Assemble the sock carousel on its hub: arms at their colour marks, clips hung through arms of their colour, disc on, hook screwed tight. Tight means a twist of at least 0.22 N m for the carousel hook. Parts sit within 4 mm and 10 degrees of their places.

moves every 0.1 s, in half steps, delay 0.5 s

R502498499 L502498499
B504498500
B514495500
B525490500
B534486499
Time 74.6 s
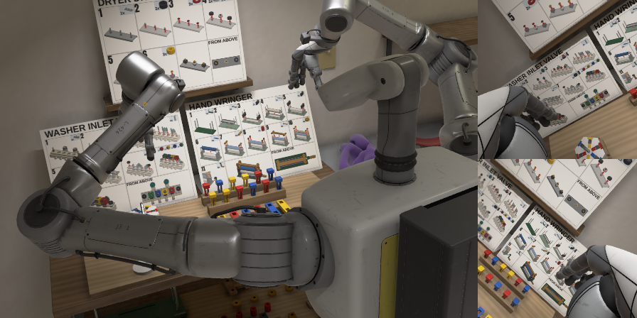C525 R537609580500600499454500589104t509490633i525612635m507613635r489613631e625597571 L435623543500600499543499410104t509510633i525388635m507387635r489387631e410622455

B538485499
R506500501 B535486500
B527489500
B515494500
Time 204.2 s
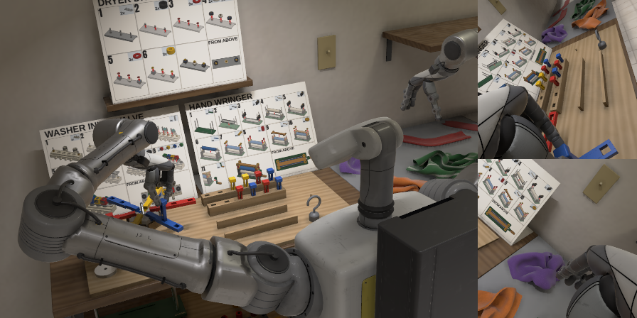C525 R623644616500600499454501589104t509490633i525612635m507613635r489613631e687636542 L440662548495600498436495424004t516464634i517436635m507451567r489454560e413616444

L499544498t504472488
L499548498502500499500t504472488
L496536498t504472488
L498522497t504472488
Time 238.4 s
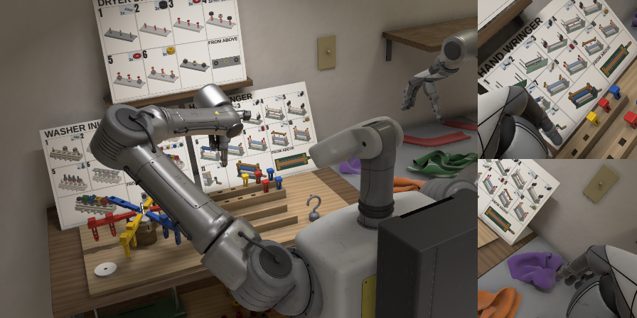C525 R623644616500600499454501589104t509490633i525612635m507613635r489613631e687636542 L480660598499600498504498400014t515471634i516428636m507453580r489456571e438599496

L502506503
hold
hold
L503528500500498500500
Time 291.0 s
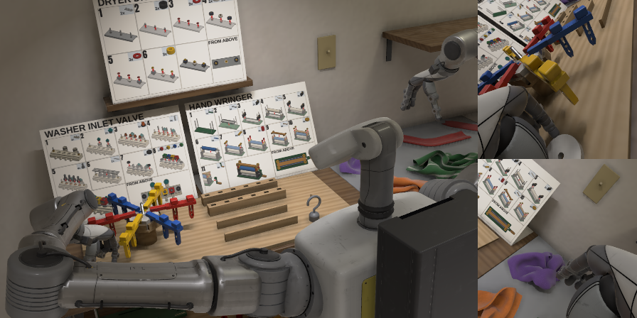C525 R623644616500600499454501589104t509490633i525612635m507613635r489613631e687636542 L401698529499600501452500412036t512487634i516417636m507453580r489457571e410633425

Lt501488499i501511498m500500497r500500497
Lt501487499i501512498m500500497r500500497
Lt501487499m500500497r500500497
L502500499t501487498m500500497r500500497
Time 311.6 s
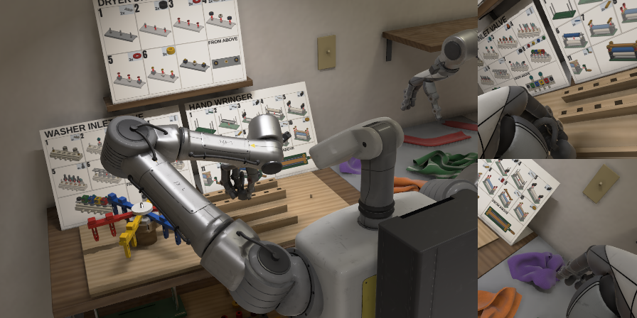C525 R623644616499600499454501589104t509490633i525612635m507613635r489613631e687636542 L488672569502600501577500437021t515468634i525431636m506432635r489437631e436608502

L388478484500436503500t502470489e521458478
L389482485500434503500t502470489e524466491
L392486488501434504500t502470489e525476503
L393494490501436504500t502470489e527482515
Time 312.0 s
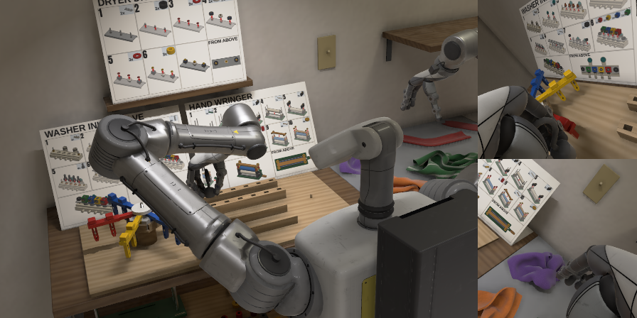C525 R623644616500600499454501589104t509490633i525612635m507613635r489613631e687636542 L466667566501600502598500479021t515468634i525431636m506432635r489437631e433604495

L402502488500442503500t502470489e518496519
L422508488500456503500t502470489i495522492m500507498e502510519
L449510490500472503500t502470489
L475506494t502471489
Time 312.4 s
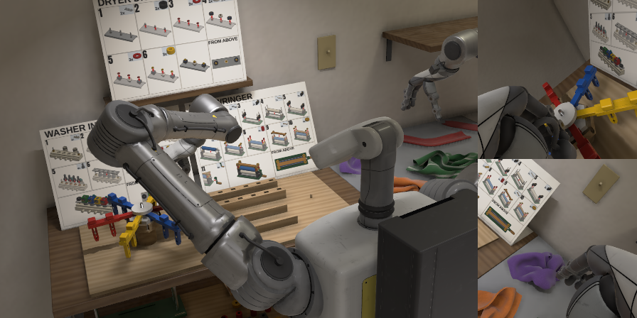C525 R623644616500600499454501589104t509490633i525612635m507613635r489613631e687636542 L443663563500600502596500527020t516468634i527431636m506432635r489437631e436595489

Lt502473490i496521492
Lt501480493i497518494m501505498
Lt501480493
L500502497501500502500t501479493
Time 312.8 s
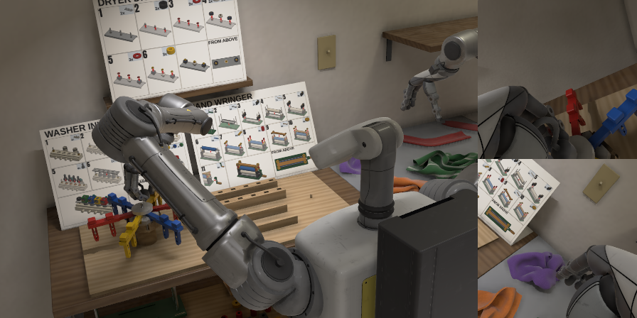C525 R623644616500600499454501589104t509490633i525612635m507613635r489613631e687636542 L425664562498600501580501560020t516468634i526431636m506432635r489437631e439594491

L500506497t501479493m500504498
L502508499t501479493
L502510499500488500500t501479493
L502510499500474500500t501479494
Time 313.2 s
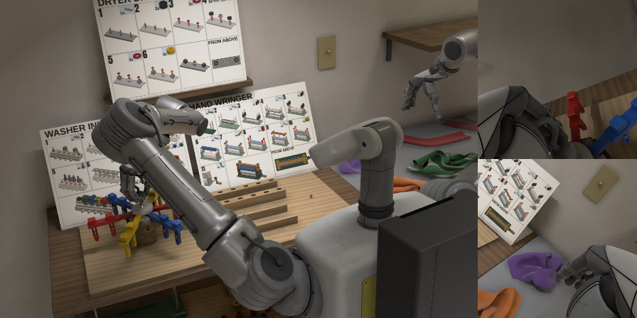C525 R623644616499600499454501589104t509490633i525612635m507613635r489613631e687636542 L423665561497600501578501562021t515468634i525430636m506432635r489437631e439595492

L500508497500466500500t501478493
L500504497500462500500t501475492i497520493m500506498e530498535
L500504497499462498500t502472490i497521492e534496537
L500506497499462498500t502470489i496522491m500507498
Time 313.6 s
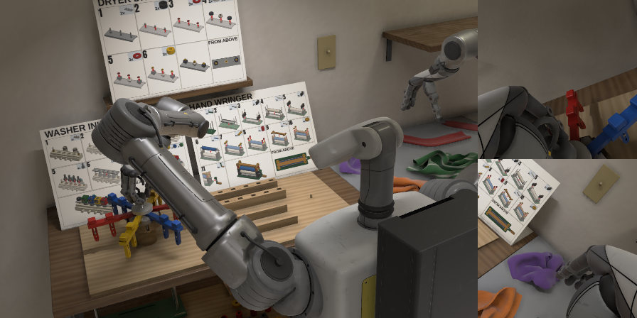C525 R623644616500600499454501589104t509490633i525612635m507613635r489613631e687636542 L423666561497600501577502563021t515468634i526431636m506432635r489437631e438595492

L498508497500462500500t502470489i496523491
L496510498500464500500t502470489
L498500497500504500500t502470489i497522492m500506498
Lt502470489
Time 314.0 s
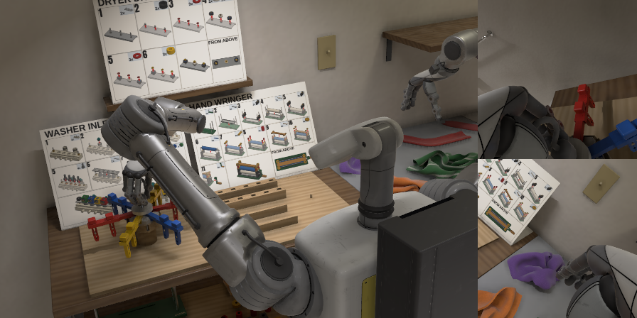C525 R623644616500600499454501589104t509490633i525612635m507613635r489613631e687636542 L424667562496600500559502581021t515468634i526431636m506432635r489437631e442596497

L499500496t502470489
Lt502470489
Lt502470489
Lt502470489
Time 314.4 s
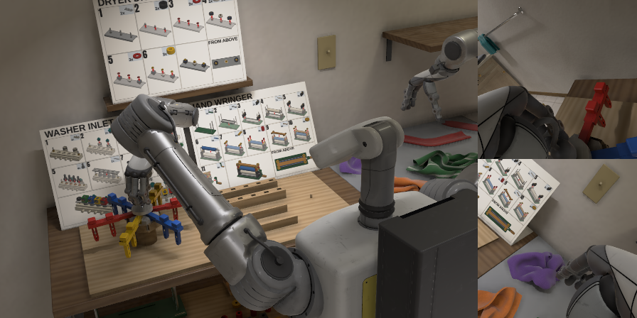C525 R623644616499600499454501589104t509490633i525612635m507613635r489613631e687636542 L424668562496600499538502593020t515468634i526431636m506433635r489437631e445597503

L499500496500502500500t502470489
L499496496500512500500t502470489
L502490496500524500500t502470489i496523491
L502490496500520500500t501477492i496519493m500504498
Lt501478493
Lt500479493i497518494m501503499
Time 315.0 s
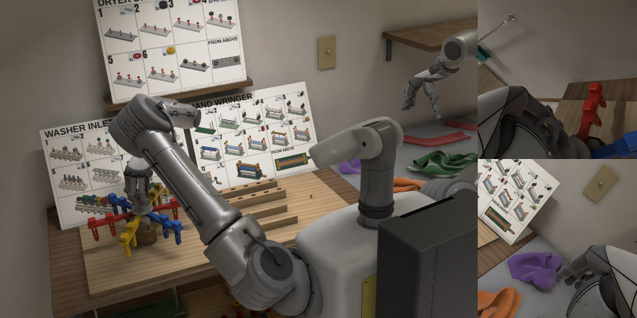C525 R623644616500600499454501589104t509490633i525612635m507613635r489613631e687636542 L424667562496600500545502589020t515468634i526431636m506433635r489437631e445597501

Lt500479493
Lt500479493
L496500495502508499500t500479493
L495500494502514499500t500479494
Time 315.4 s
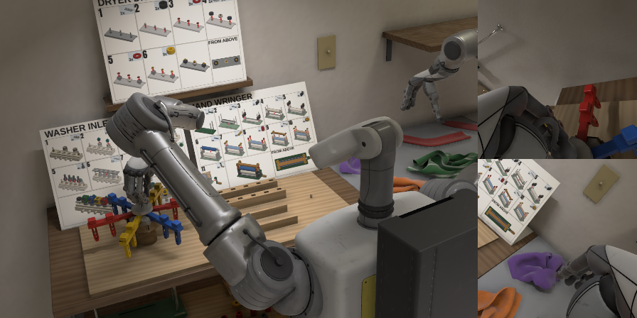C525 R623644616500600499454501589104t509490633i525612635m507613635r489613631e687636542 L424666561496600500556502583021t515468634i525431636m506433635r489437631e444595499

L495504494500498500500t500479494
L498506497500476500500t500479493
L500506500500464500500t500479493
L500504500500462500500t501476492i498520493m500504499e522506531
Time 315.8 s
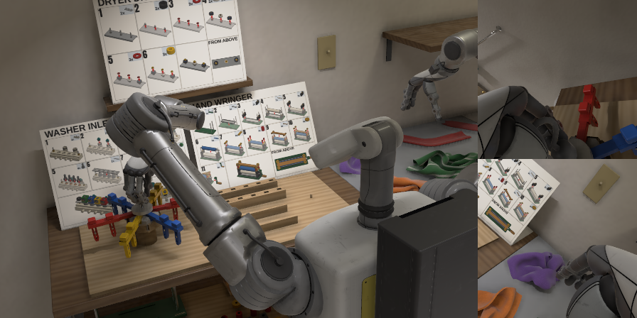C525 R623644616500600499454501589104t509490633i525612635m507613635r489613631e687636542 L424666562496600500556502583021t515468634i525430636m507432635r489437631e444595499

L499502496500462500500t501473490i497521492m500505498e530500532
L500502497500464500500t501470489i497523491m500506498e536500536
L500502497500464500500t501470489i496523491e547500540
L499504498500464500500t501471489e555500544
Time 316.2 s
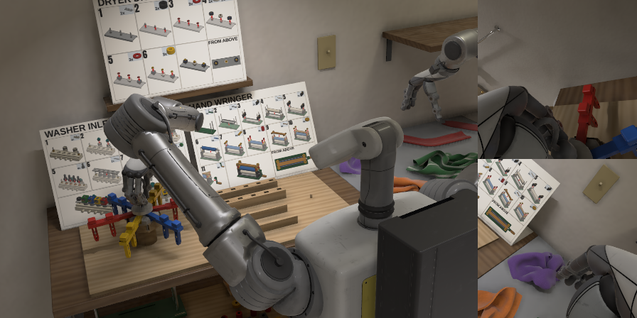C525 R623644616500600499454501589104t509490633i525612635m507613635r489613631e687636542 L423667561497600500554502584021t515469634i525431636m507432635r489437631e443596499

L499502498502478499500t501470489
L498502497503492498500t501470489e510504513
L498504494503498495500t501473490i498522492
L499504496t500479493i498518494m500503499
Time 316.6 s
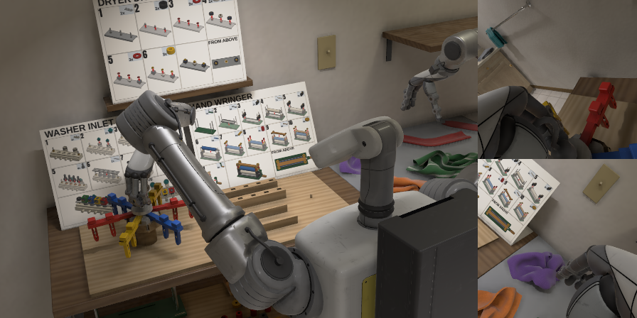C525 R623644616500600499454501589104t509490633i525612635m507613635r489613631e688636542 L424668561497600499528502596021t516468634i526431636m507432635r489437631e449596505

L499502498502502499500t500479493
L498500497502502499500t500477492i497519493m500503499
Lt501474491i497521492m500505498
Lt500475492i497520493
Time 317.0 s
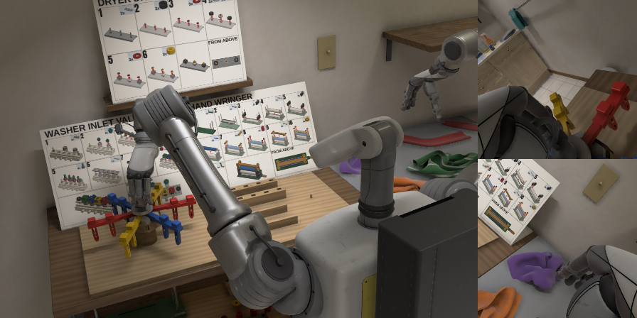C525 R623644616500600499454501589104t509490633i525612635m507613635r489613631e687636542 L423669562498600500511501599021t515468634i525431636m507432635r489437631e456595510

L499500498500504500500t500476492m500504499
L498502497500542500500t501473491i496521493e485492481
L498500497500586500500t501471489i496522492m500505498
L499500496500608500500t501472489e475466439
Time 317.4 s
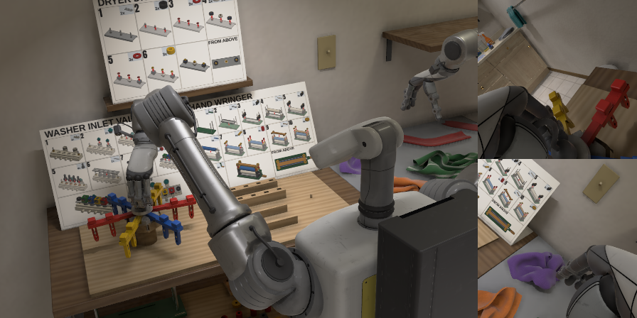C525 R623644616499600499454501589104t509490633i525612635m507613635r489613631e687636542 L424670561500600501511499599021t515469634i526431636m507432635r489437631e455595509

L500500497500612500500t501472490i497522492e448482424
L500502497502612499500t501473490e421504409
L500502497502612499500t501473490e408524402
L500500497502612499500t501473490i498522492
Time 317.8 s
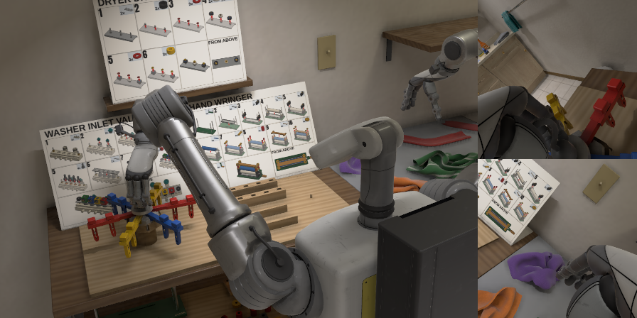C525 R623644616499600499454501589104t509490633i525612635m507613635r489613631e687636542 L423670561500600500523500597021t515469634i525431636m507432635r489437631e454594508

L502500499502614499500t500473491
L502500499502612499500t500473491
L500500497503612498500t500474491
L500502497502612496500t500474491e446548400
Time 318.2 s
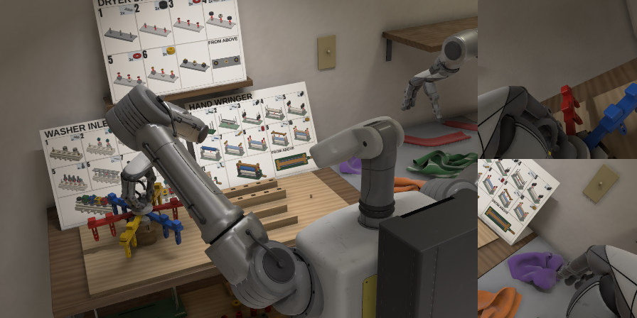C525 R623644616499600499454501589104t509490633i525612635m507613635r489613631e687636542 L423670561500600499587500550021t515468634i524431636m506432635r489437631e443590491

L502502499500612497500t500474491
L503502498502608499500t500474491i497521492m500505499
L503502498502602499500t500474491e481530454
L502502499500596497500t500475491
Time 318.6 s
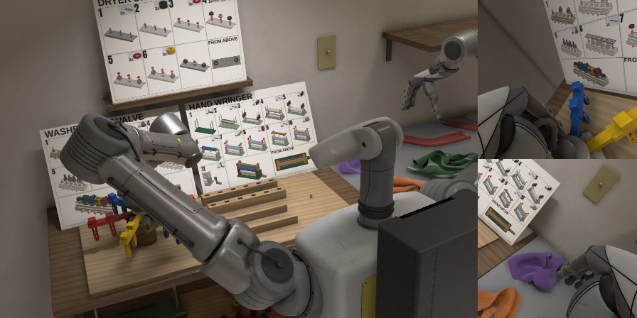C525 R623644616499600499454501589104t509490633i525612635m507613635r489613631e687636542 L423670561499600499595500469021t515468634i525431636m507432635r489437631e427596470

L503500500500592497500t500475491e480540500
L503500500500590497500t500474491e468564518
L502500499499596498500t500474491e467572539
L502500499499604498500t500474490
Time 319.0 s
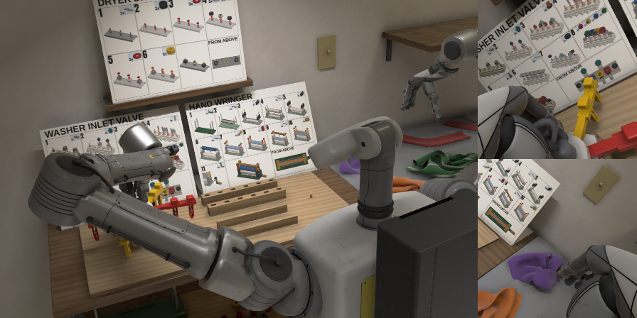C525 R623644616500600499454501589104t509490633i525612635m507613635r489613631e687636542 L422670561498600499542500409021t515468634i525431636m506432635r489437631e418606452

L503500498498610497500t500474490
L504498499498612497500t500474490
L504498499496612498500t500473490e511532618
L503500498497612500500t500472490i497521492
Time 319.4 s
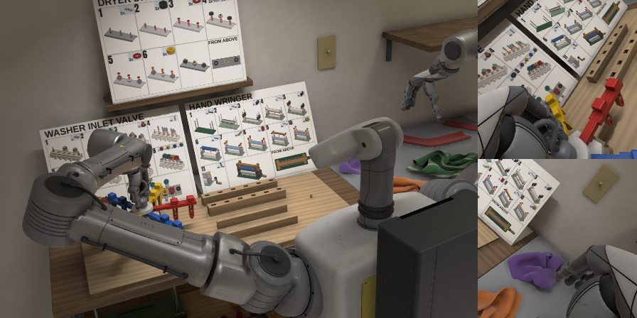C525 R623644616499600499454501589104t509490633i525612635m507613635r489613631e688636542 L422670562498600500474499403021t515469634i525431636m506433635r489437631e414614450

L503500498497614500500t500472490e535518625
L503500498496610501500t500472490
L503500498497594502500t500472490e543498593
L503500498497578502500t500472490e557454572
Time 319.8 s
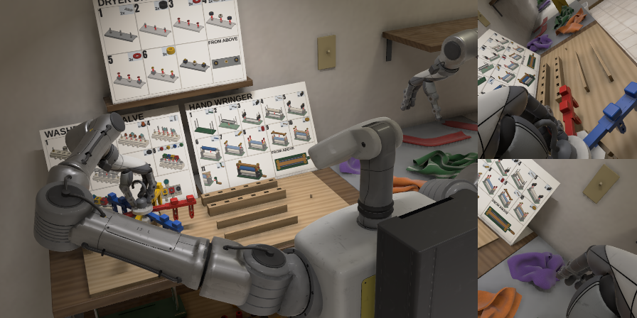C525 R623644616500600499454501589104t509490633i525612635m507613635r489613631e688636542 L423670562498600501413499451021t515469634i525431636m506433635r489437631e411625466

L502500496497570502500t500475491i497519493m500504498e573418564
L500498497498548504500t500488497i499508497m500501499e561434549
L500498497498520504500t500499500i500499500m500499500
Lt500501500r500499500
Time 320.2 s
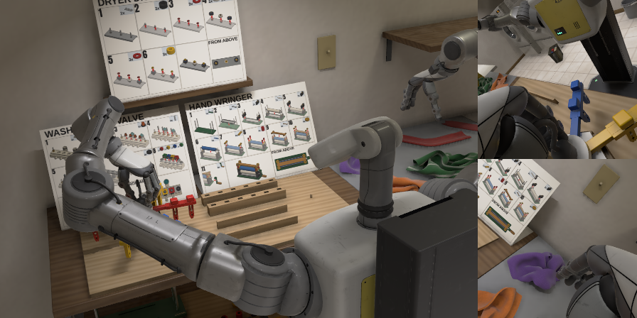C525 R623644616500600499454501589104t509490633i525612635m507613635r489613631e688636542 L423670562500600503405499531021t515469634i525431636m506433635r489437631e416629489

Li500499500m500499500
Lt500500499m500499500r500498500
Lt500501500i500498500m500497500r500497500
Lt499504500i500494500m500493500r500493500
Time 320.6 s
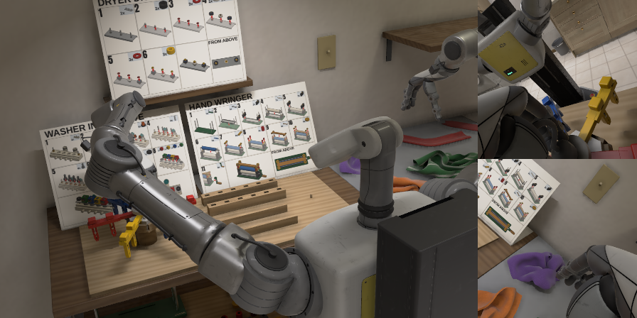C525 R623644616500600499454501589104t509490633i525612635m507613635r489613631e688636542 L424670562501600502432499573021t515469634i525431636m506433635r489437631e428617500

Lt499508500i499492500m500490500r500490500
Li499493500m500492500r500490500
Lt500503500r500491500
hold
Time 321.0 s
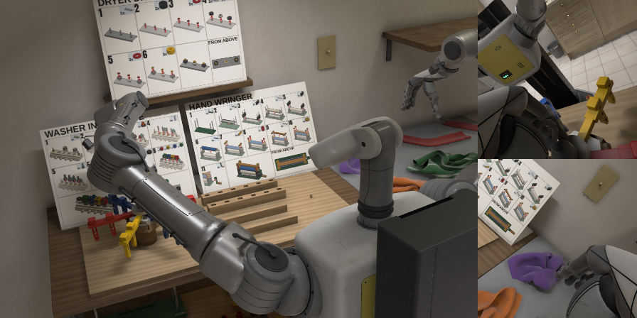C525 R623644616500600499454501589104t509490633i525612635m507613635r489613631e688636542 L424670562500600501433499574025t515472634i526429636m506431635r489436631e429616500

L498498497500486500500
L498498497500444500500e490494480
L498500497502406499500
L498498494502390499500e449508416
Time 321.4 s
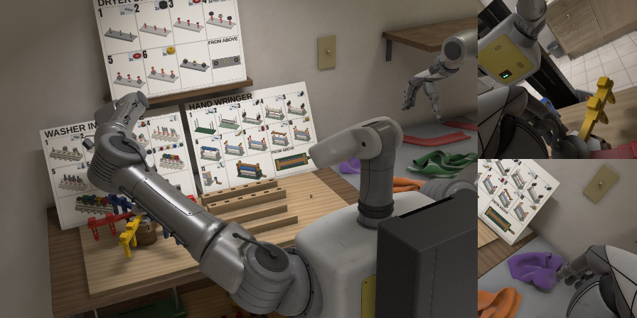C525 R623644616500600499454501589104t509490633i525612635m507613635r489613631e688636542 L424670562500600501433499574041t514478634i525421636m506422635r489426631e429616500

L498498494502388499500e434530394
L498496494503388498500
L499494496503386498500
L500494497504386499500
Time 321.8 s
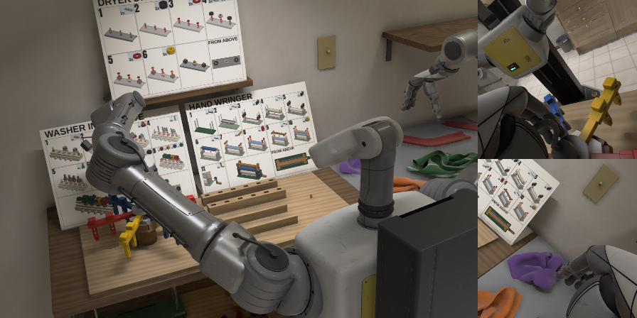C525 R623644616499600499454501589104t509490633i525612635m507613635r489613631e688636542 L424670562499600501421499561043t514479634i525420636m506420635r489420631e428615498

L500498497504390499500
L500498497504394499500e509464417
L500498497504400499500
L502496496506408501500e527450456
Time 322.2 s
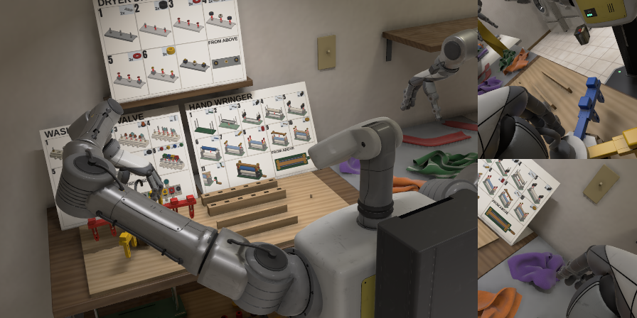C525 R623644616500600499454501589104t509490633i525612635m507613635r489613631e688636542 L423670562498600499401498484043t514479634i525420636m506420635r489420631e417617477

L505498496504418502500
L505498496503420500500e523464490
L503498498503416500500e503496500
L502500499503412500500e488520517
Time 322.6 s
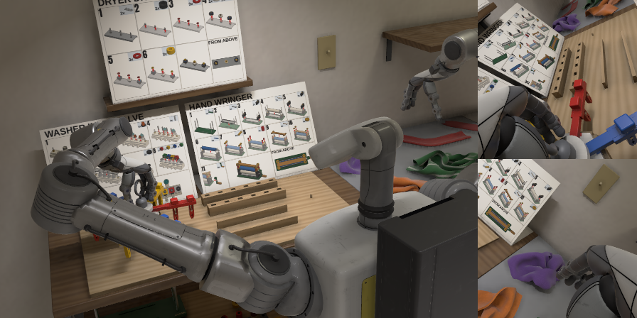C525 R623644616500600499454501589104t509490633i525612635m507613635r489613631e688636542 L422670562499600498445498417043t514479634i525420636m506420635r489420631e416611457

L500500500501404502500e488518540
L500498500501396502500
L502498499501390502500
L503498498500388503500e549456601
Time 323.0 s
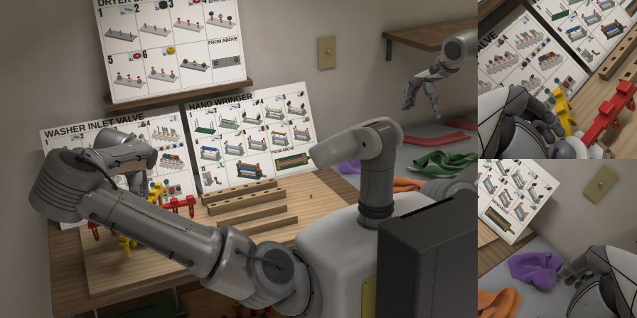C525 R623644616500600499454501589104t509490633i525612635m507613635r489613631e687636542 L422670562500600499506499400043t514479634i525420636m506420635r489420631e421601450

L503498498498388501500
L502496499498386501500e563468613
L502498499497388502500
L502496499497388502500
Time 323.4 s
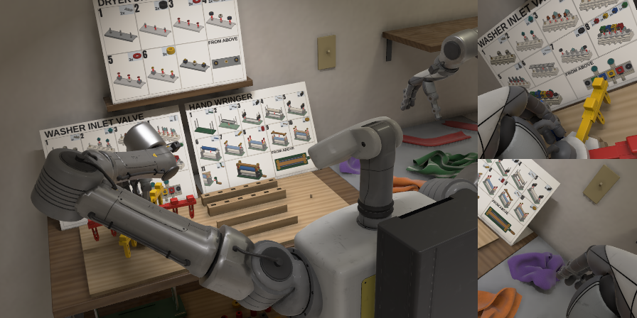C525 R623644616500600499454501589104t509490633i525612635m507613635r489613631e687636542 L422670561501600499570499428043t514479634i525420636m506420635r489420631e420603457

L502498499497388500500e561500600
L502498499497388500500i500502499
L503498498498418501500t501496500i500505499m500504500r500504500
L500500497497462500500t501493500i500508500m500507500r500508500
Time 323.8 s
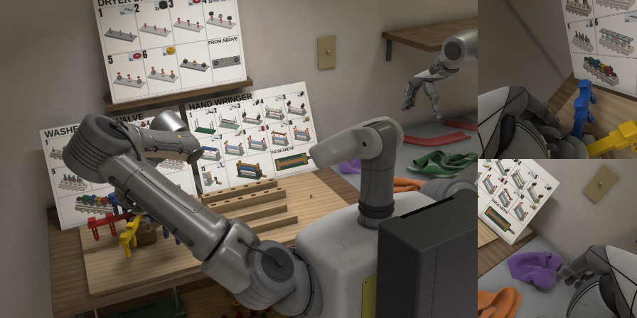C525 R623644616500600499454501589104t509490633i525612635m507613635r489613631e687636542 L423670561502600501600498504043t514479634i525420636m506420635r489420631e431595477

L499498496497490500500t502490500i500510500m500510500r500510500
Lt502490500i500511500m500510500r500510500
Lt501491500i500499500m500505500r500505500
Lt500501500i500502500m500500499r500505500
